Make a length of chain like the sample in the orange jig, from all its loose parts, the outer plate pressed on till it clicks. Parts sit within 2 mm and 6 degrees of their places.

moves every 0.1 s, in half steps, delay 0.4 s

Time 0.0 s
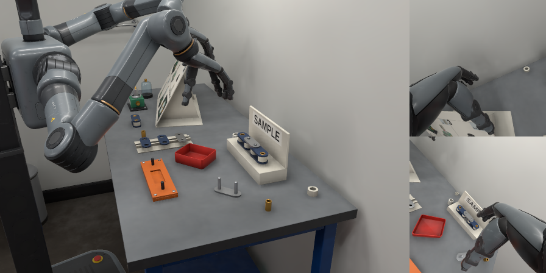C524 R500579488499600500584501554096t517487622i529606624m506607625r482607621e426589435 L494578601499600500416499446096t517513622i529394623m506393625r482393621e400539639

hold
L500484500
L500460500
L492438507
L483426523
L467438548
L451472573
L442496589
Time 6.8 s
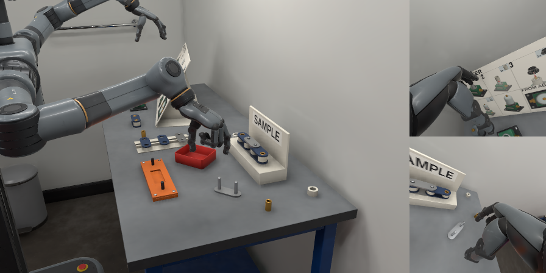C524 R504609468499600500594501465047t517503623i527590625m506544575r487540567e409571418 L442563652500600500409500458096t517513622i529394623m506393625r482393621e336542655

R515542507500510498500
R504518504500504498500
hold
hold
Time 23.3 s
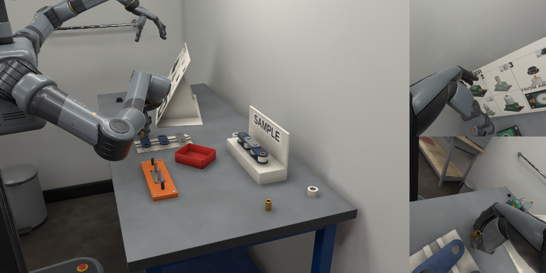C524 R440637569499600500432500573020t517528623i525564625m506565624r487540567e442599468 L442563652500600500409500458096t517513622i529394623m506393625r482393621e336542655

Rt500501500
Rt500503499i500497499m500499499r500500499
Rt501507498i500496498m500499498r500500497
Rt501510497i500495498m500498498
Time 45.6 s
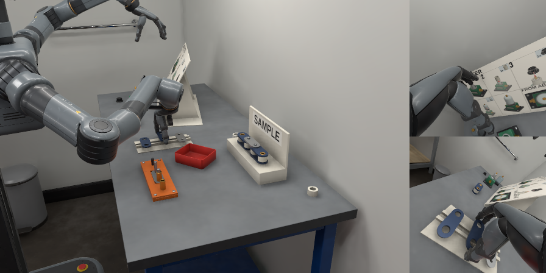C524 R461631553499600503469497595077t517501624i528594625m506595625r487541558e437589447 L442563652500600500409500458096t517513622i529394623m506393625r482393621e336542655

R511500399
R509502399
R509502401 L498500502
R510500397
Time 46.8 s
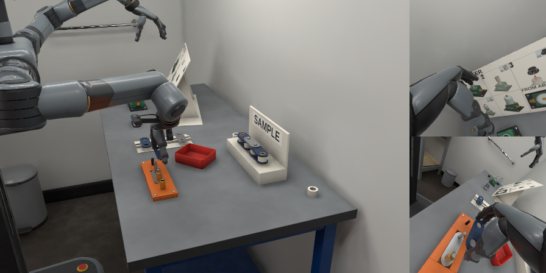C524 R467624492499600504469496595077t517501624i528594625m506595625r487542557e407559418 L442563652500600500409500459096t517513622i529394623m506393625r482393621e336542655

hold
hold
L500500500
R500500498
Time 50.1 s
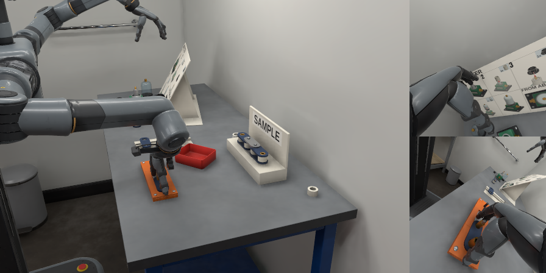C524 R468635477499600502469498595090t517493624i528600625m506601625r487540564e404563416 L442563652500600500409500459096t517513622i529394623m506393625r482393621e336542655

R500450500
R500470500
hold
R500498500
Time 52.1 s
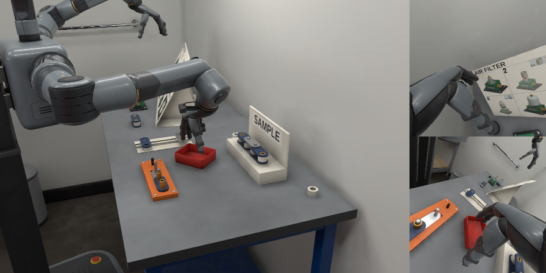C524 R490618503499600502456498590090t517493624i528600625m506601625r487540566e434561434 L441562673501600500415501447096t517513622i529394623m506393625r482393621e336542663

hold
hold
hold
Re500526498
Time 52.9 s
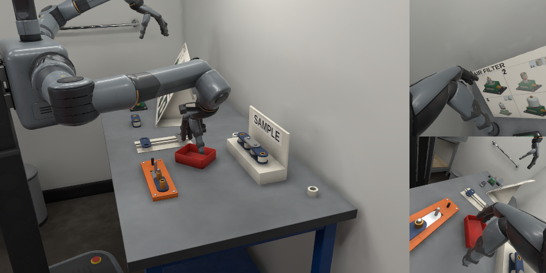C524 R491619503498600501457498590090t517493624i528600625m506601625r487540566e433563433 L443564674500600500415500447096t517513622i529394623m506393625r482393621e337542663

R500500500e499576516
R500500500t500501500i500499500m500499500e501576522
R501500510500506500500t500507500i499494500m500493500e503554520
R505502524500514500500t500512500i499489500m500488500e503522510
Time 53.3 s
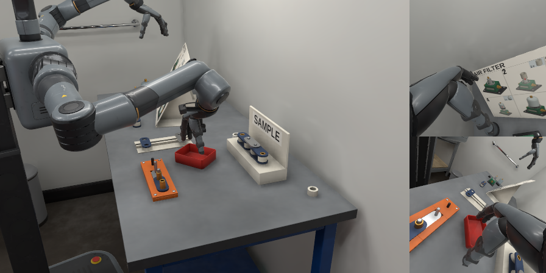C524 R491619503499600502457498590090t517493624i528600625m506601625r487540566e432579434 L443563673500600500415500447096t517513622i529394623m506393625r482393621e337542663

R508502540500524500500t500511500i499489500m500488500e506510508
R511502555500530500500t500510500i499490500m500488500e509518513
R513504561500534500500t500511500i499489500m500488500e511514513
R515504563500534498500t500506500i499494500m500494500e511508511
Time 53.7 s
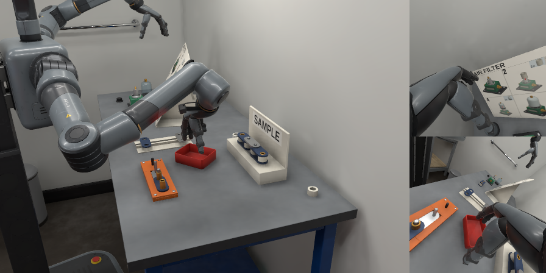C524 R491619505499600502460498592082t517497624i528596625m506597625r487540566e433590438 L443563673500600500415500447096t517513622i529394623m506393625r482393621e337542663

R515502561500534498500t500504500i500499500m500499500
R517504559500536498500t500500499i500498500m500497500
R519502557502536498500t500503500i500496500
R519502557502536498500t500504500
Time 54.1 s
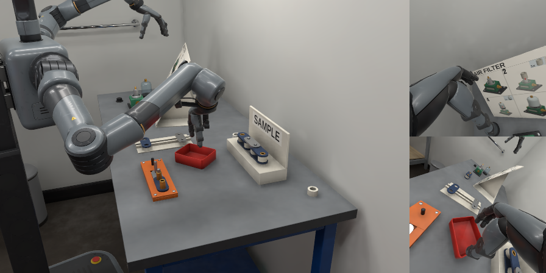C524 R494620518499600501484499599052t517512624i527581625m506580625r487540566e435593440 L443563673500600500415500447096t517513622i529394623m506393625r482393621e337542663

R521504555500534498500t500505500i500498500
R523502553500534498500t499500500i500499500
R523502553502536500500t500501500
R525504551502536500500
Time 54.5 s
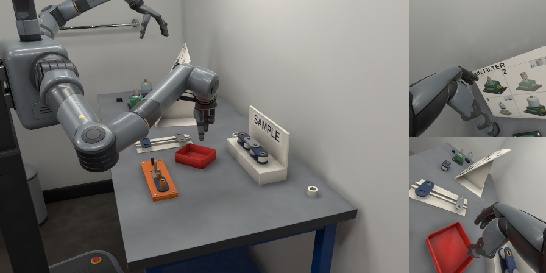C524 R497620529499600501508499600048t517514624i526579625m506578625r487540566e438593442 L443563673500600500415500447096t517513622i529394623m506393625r482393621e337542663

R529504548500534498500
R532502546500534498500
R534502544500536498500
R536502542500536498500
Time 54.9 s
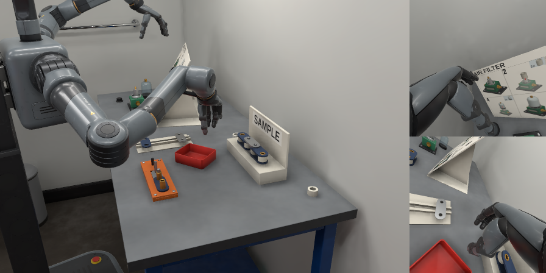C524 R502621541499600501534499594045t517516624i526577625m506577625r487540566e444592447 L443563673500600500415500447096t517513622i529394623m506393625r482393621e337542663

R538502540500534498500
R542502538500534500500
R546500535500536500500
R548500531500536498500
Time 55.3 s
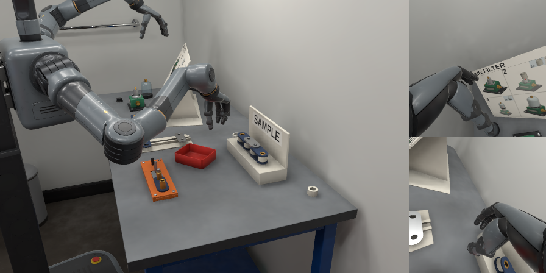C524 R510622552500600500560500580044t517517624i526577625m506577625r487540566e453595457 L443563673500600500415500447096t517513622i529394623m506393625r482393621e337542663

R550500529500536498500
R555500525500534498500
R557500523500534500500
R559500523500536500500
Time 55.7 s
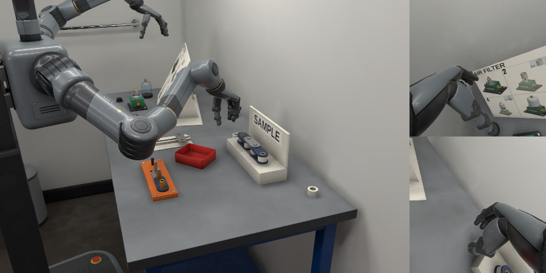C524 R520622560500600500579500562044t517517624i526577625m506577625r487540566e459598468 L443563673500600500415500447096t517513622i529394623m506393625r482393621e337542663

R559500523500536498500
R559500521500534498500
R559504521500534500500
R559508521500534500500
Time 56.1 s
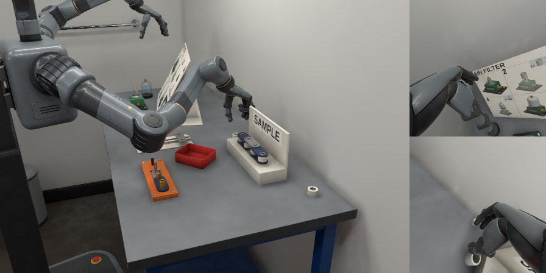C524 R532622566499600500592500539044t517517624i526577625m506577625r487540566e464598482 L443563673500600500415500447096t517513622i529394623m506393625r482393621e337542663

R547524519500528498500
R531540512500520498500
R518536505
R510522499500504500500
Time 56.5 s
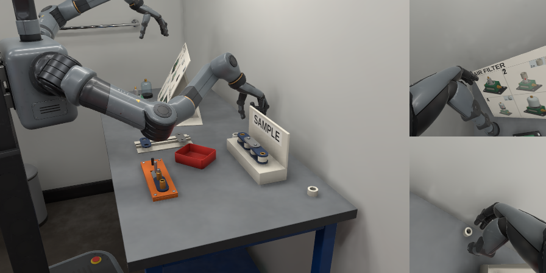C524 R543622571499600500598501517044t517517624i526577625m506577625r487540566e467597492 L443563673500600500415500447096t517513622i529394623m506393625r482393621e337542663

Rm500505500
Rm500505500
Rt500501500i500498500m500505500
R506508496498502504500
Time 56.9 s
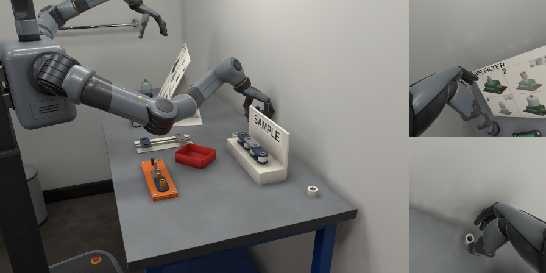C524 R548628573501600501600499504042t517517624i526577625m506574624r487540566e468597502 L442563673501600500415501447096t517513622i529394623m506393625r482393621e337542663

R504508496498510504500m500506501
R502506494500520504500
R498506494500528504500m500505500
R496506496500532504500
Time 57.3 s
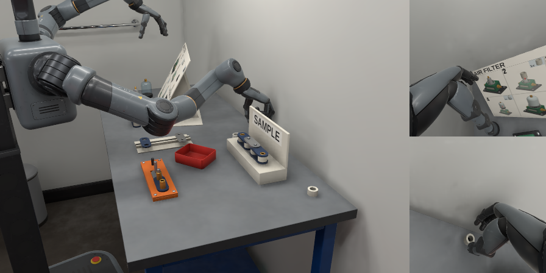C524 R548628573502600501600498504041t517517624i526576625m506573624r487540566e468597502 L442563673500600500415500447096t517513622i529394623m506393625r482393621e337542663

R496506498500534502500m500498500e502492528
R500506500500536500500m500497500
R502508500500536500500m500497500
R502508500500534500500m500498500
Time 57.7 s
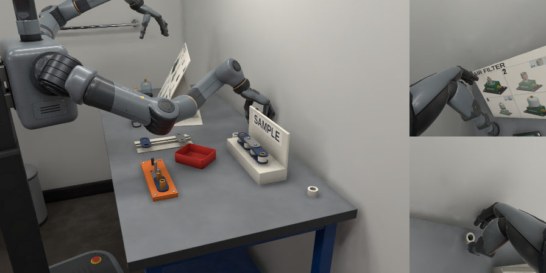C524 R548629573501600500599499487043t517517624i526575625m506579625r487540566e467597505 L443563673500600500415500447096t517513622i529394623m506393625r482393621e337542663

R504506500500532500500
R502506500500526500500
R500504500500518500500
hold
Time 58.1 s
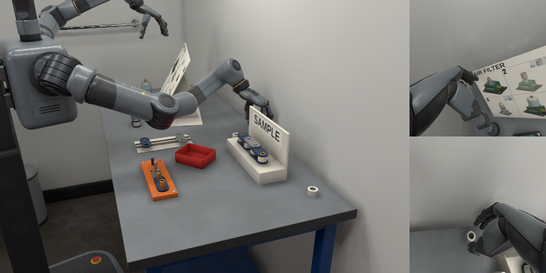C524 R548631573500600500591500458042t517518624i526575625m506576625r487540566e467595514 L443563673500600500415500447096t517513622i529394623m506393625r482393621e337542663

R502500500500502500500
hold
hold
R498514496t500501500i500499500m500499500
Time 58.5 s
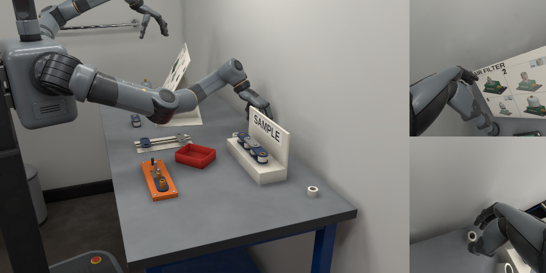C524 R548632573500600500584500445041t517518624i526575625m506576625r487540566e467594519 L443563673500600500415500447096t517513622i529394623m506393625r482393621e337542663

R498528494500502500500
R500532496
R500528500500500500500t500501500
R498518500
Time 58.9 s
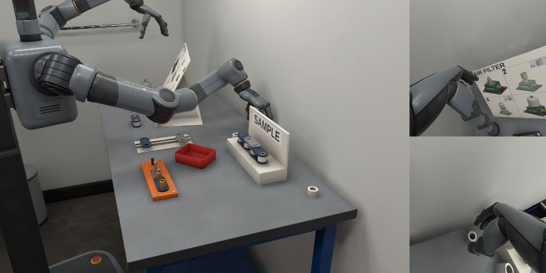C524 R549633573500600500584500445041t517518624i526575625m506575625r487540566e466594519 L443563673500600500415500447096t517513622i529394623m506393625r482393621e337542663

hold
R500500500
Rt500503500i500496500m500497500
Rt500508500i499491500m500491500
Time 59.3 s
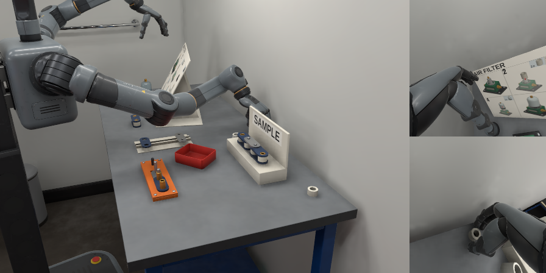C524 R549639572500600500583500445039t517519624i526575625m506575625r487540566e465596519 L443563673500600500415500447096t517513622i529394623m506393625r482393621e337542663

R500500500t500503500i500498500m500497500
Rt500506499i500497499m500497499r500500499
Rt500501500i500496500m500497500r500500501
Rt500504500i499494500m500495500
Rr500500501
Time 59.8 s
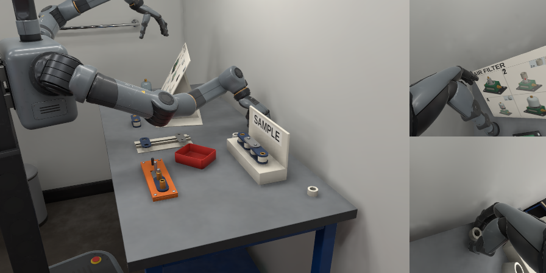C524 R549639572500600500583500445033t517521624i526571625m506572625r487540566e465596519 L443563673500600500415500447096t517513622i529394623m506393625r482393621e337542663

Rt499500500i500498500m500499500
Rt500505499i500496499m500498499r500500499
Rt501510497i500494498m500496498r500500497
Rt502514496i499492497m500494497
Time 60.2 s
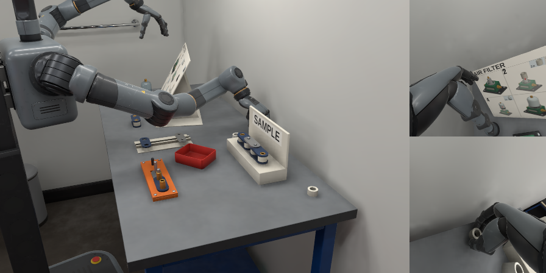C524 R549639572500600500583500445024t517526624i525566625m506566625r487540567e465596519 L443563673500600500415500447096t517513622i529394623m506393625r482393621e337542663

Rm500495498r500500497
Rt501514497i499492498m500494498r500500497
Rt501510498i499493499m500496499r500500497
Rr500500497
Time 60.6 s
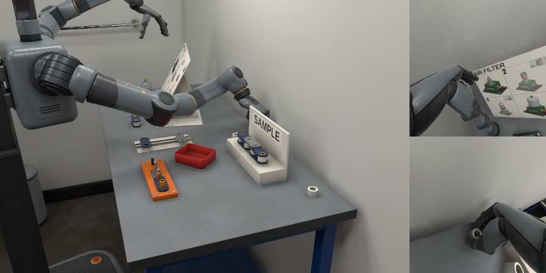C524 R549639572500600500583500445022t517526623i525565625m506565624r487540566e465596519 L443563673500600500415500447096t517513622i529394623m506393625r482393621e337542663

R500496500r500500497
R500474500
R500448500r500501497
R498418500
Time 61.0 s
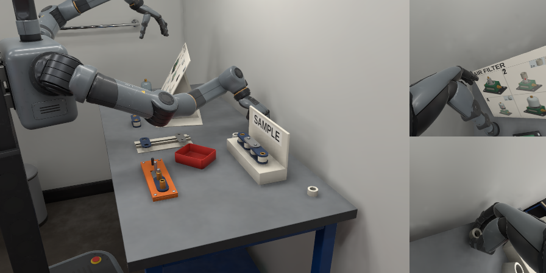C524 R549639572500600500583500445020t517527623i525565625m506564624r487540562e465596519 L443563673500600500415500447096t517513622i529394623m506393625r482393621e337542663

R498398498
R500388500t502511498r500501499e520452501
R500392500t502513497i499492497m500495498
R500390498t502511498i499493498m500495499r500501499
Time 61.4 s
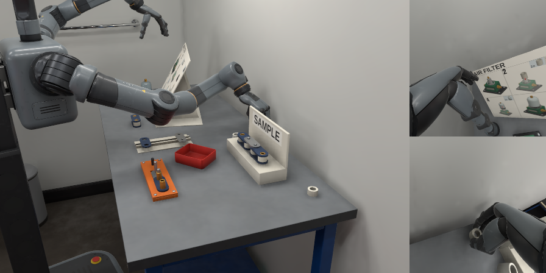C524 R549632572500600500583500445021t517527623i525564625m506564624r487541558e467593519 L443563673500600500415500447096t517513622i529394623m506393625r482393621e337542663

R496390498m500496499r500501499
R489398485500492500500
R480416469500482500500t501511497
R471448450500474500500
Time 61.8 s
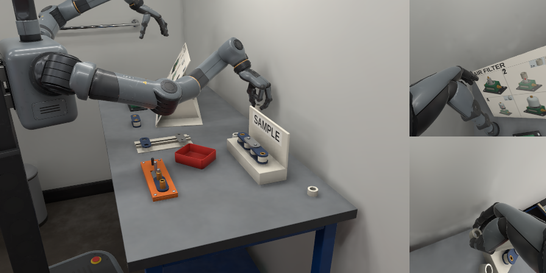C524 R549611572500600500583500445020t517527623i525564625m506564624r487542557e470586519 L443563673500600500415500447096t517513622i529394623m506393625r482393621e337542663

R462480436500468500500t501513496i499492497m500495498e505532410
R458498432500464502500t501514496i499491497m500494498
R456502431500464502500t501515496
R454502433500464500500
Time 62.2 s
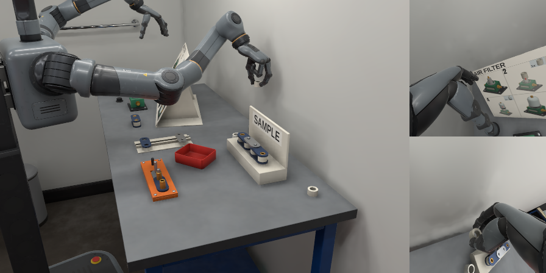C524 R546587568501600501588500453020t517527624i525565625m506564624r486543556e473580513 L443563674500600500415500447096t517513622i529394623m506393625r482393621e337542663

R454500435498464500500t502515496
R454500435498464502500
R454502435500464502500e467512406
R454502435500464502500e460494390
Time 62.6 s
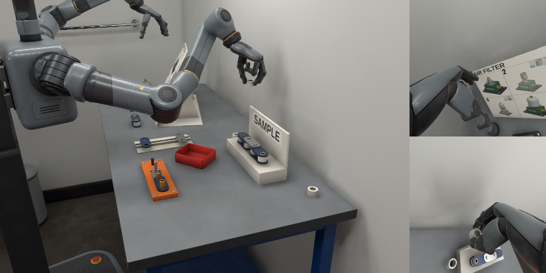C524 R536586553501600501597499477020t517527623i525564625m506564624r486543556e471589492 L443563673500600500415500447096t517513622i529394623m506393625r482393621e337542663

R451502437500464502500e454486393
R449502439500464502500e449500413
R449502441500464502500e446518433
R449502443502464502500
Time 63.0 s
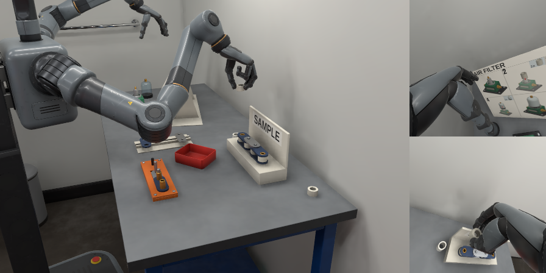C524 R527586539501600501600499504020t517527623i525564625m506564624r486543556e464591471 L443563673500600500415500447096t517513622i529394623m506393625r482393621e337542663

R447502443502464502500
R447502441500464502500
R447502443500464502500e446528467
R443504445500464502500e440512457
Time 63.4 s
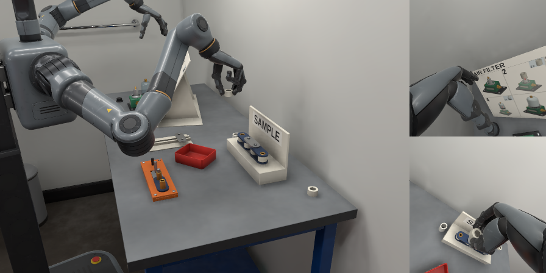C524 R516586526501600501595499531020t517527623i525564625m506564624r486543556e452594456 L443563673500600500415500447096t517513622i529394623m506393625r482393621e337542663

R441502447500464502500e437500452
R441500449500464502500e436496454
R439502449500464502500e436496460
R437502450500464502500e436496464
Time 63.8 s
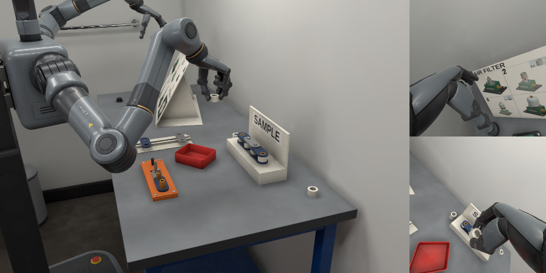C524 R506586515501600502585498553020t517527623i525564625m506564624r486543556e443600450 L443563673500600500415500447096t517513622i529394623m506393625r482393621e337542663

R437500452500464502500e438492468
R436502454500464504500e438490470
R434502454502462504500e437488472
R435502452502464504500e435484474
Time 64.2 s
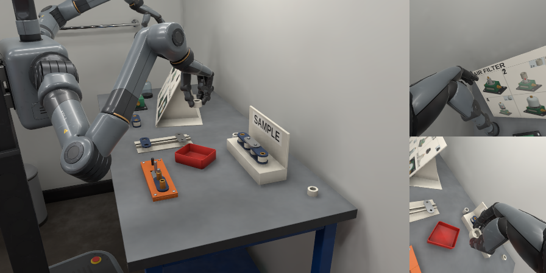C524 R492586503501600502568498573020t517527623i525564625m506564624r486543556e429600441 L443563673500600500415500447096t517513622i529394623m506393625r482393621e337542663

R437506452500464502500e433484478
R442532459500468502500e419482481
R454562467502474504500e407482485
R473586480502486504500t502513497i499492498m500495498e418498497
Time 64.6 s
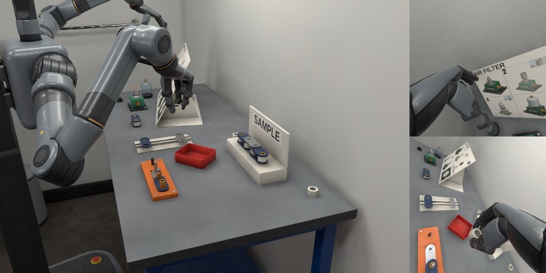C524 R477586492500600502542498591020t517527623i525564625m506564624r486543556e412598433 L443563673500600500415500447096t517513622i529394623m506393625r482393621e337542663

R490602491t502511497i499493498m500496498e435518510
R500608498e449524517
R502606498t502513497i499492498m500495498e459532524
R500584500t502515496e471530522
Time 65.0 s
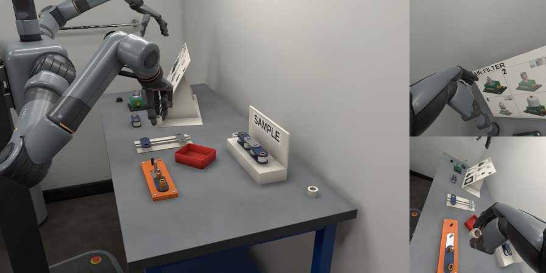C524 R465595484498600502521498598020t517527623i525564625m506564624r486543556e394596431 L443563673500600500415500447096t517513622i529394623m506393625r482393621e337542663

R500558502498500498500i499491497m500494498e479520515
R500532500
Rt501515496
Rt501513497i499492498m500496499
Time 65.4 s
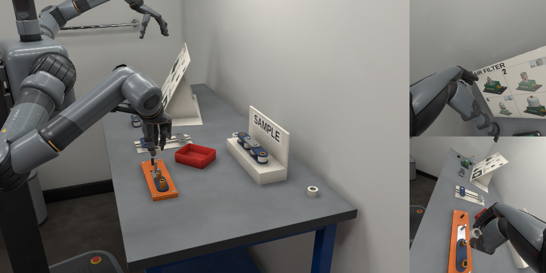C524 R465618484497600503521498598020t518527623i525565625m506564624r486543556e385602435 L443563673500600500415500447096t517513622i529394623m506393625r482393621e337542663

Rt501510497i499493498m500497499
Rt501510498
R502502500
R504506498
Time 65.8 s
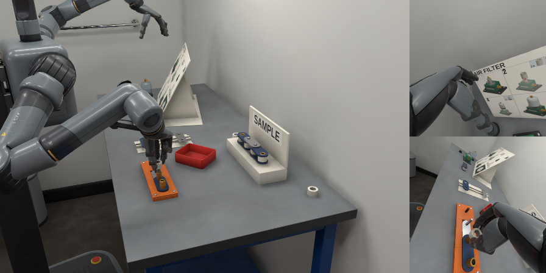C524 R465624484498600502521499598020t517527623i525564625m506564624r486543556e383603436 L443563673500600500415500447096t517513622i529394623m506393625r482393621e337542663

R504514498
R502520500
R500520500
R500514500
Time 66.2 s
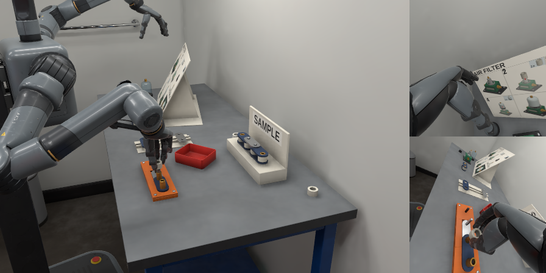C524 R465625484498600502521499598021t517527623i525564625m506564624r486543556e384603436 L443563673500600500415500447096t517513622i529394623m506393625r482393621e337542663

R500516500
R500520500
R500522500
R500520500
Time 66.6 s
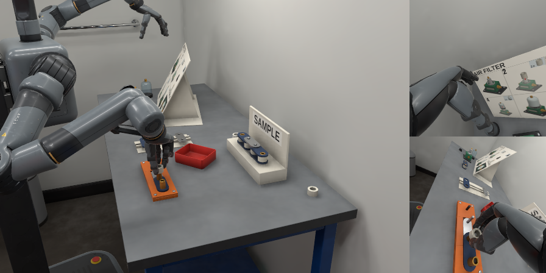C524 R466628483498600502521499598021t517527623i525564625m506564624r486543556e383604436 L443563673500600500415500447096t517513622i529394623m506393625r482393621e337542663

R500512500
R500504500
hold
hold
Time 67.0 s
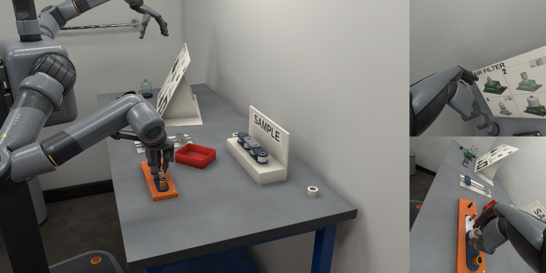C524 R466633483498600502521499598021t517527623i525564625m506564624r486543556e382604437 L443563673500600500415500447096t517513622i529394623m506393625r482393621e337542663

Rt501506499i500497500m500498500
Rt500501500i500500501m500499500
Rt500499500i500501500m500501500
Rt500498500i500501500m500502500
Rt500498500i500502499m500503500
Rt500497500i500503500m500503500
Rt500495500i501507500m500507500r500499504
Rt500496500r500499505
Rt500498500r500499505
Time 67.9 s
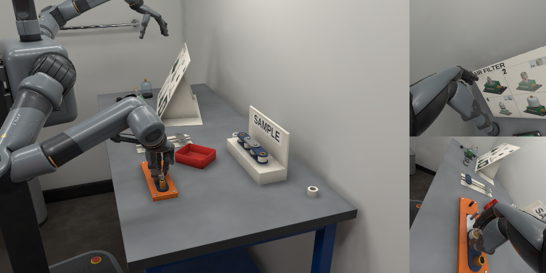C524 R466634483498600502521499598024t517525624i525566625m506566625r486543556e382604437 L443563673500600500415500447096t517513622i529394623m506393625r482393621e337542663

Rr500499506
Rr500499505
Rr500499504
R500488500r500500502
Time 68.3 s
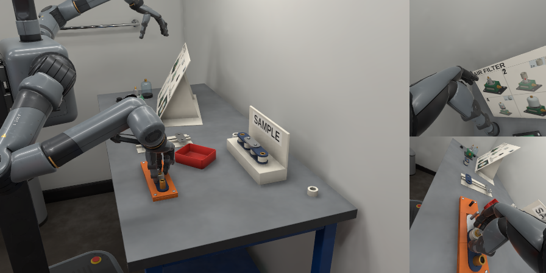C524 R466634483498600502521499598035t517521624i526573625m506572625r487542560e382604437 L443563673500600500415500447096t517513622i529394623m506393625r482393621e337542663

R500464500
R512448495500504500500t500496500i500504500m500504500r500500501
R537446486500512500500
R563460475500520500500
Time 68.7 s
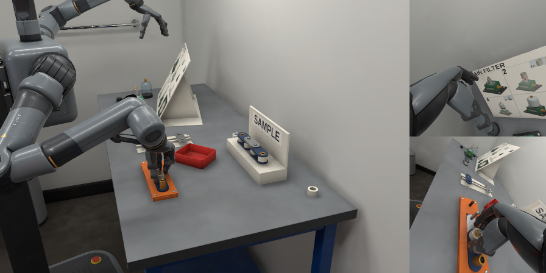C524 R466634483498600502521499598036t517521624i526573625m506573625r487540566e382604437 L443563673500600500415500447096t517513622i529394623m506393625r482393621e337542663

R586480469500526500500
R596494465500530498500
R598500465500530498500
R598500469500530498500
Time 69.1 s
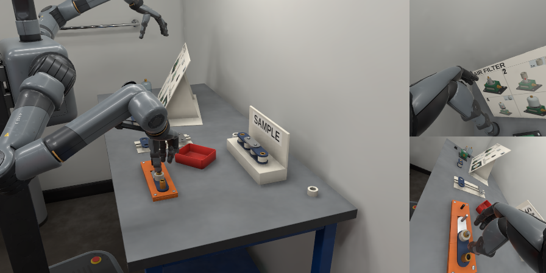C524 R473623481498600502529499596043t517517624i526577625m506577625r487540567e390603435 L443563673500600500415500447096t517513622i529394623m506393625r482393621e337542663

R598500471498532498500
R598500471498532498500
R600500473498530498500
R601500480498530498500
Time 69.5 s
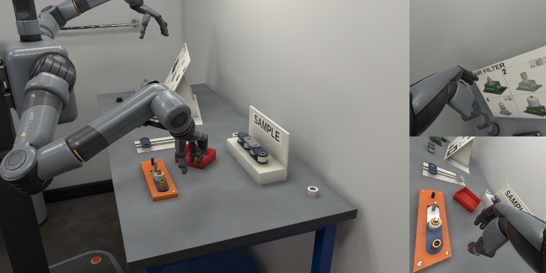C524 R492622474498600502547499588044t517517624i526577625m506577625r487540567e400602434 L443563673500600500415500447096t517513622i529394623m506393625r482393621e337542663

R601502484498532498500
R601502486498532498500e565474512
R601500490498532498500
R603500494498532498500
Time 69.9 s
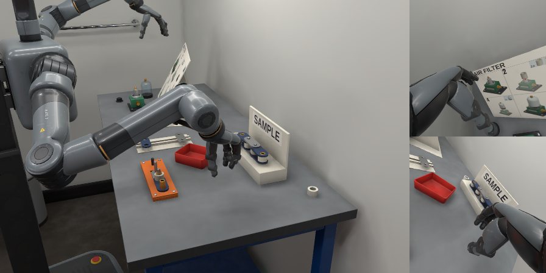C524 R516622468499600502568500573044t517517624i526577625m506577625r487540567e418598435 L443563673500600500415500447096t517513622i529394623m506393625r482393621e337542663

R604500500498532498500
R604500504498530498500
R602500506498530496500
R602504506498532496500
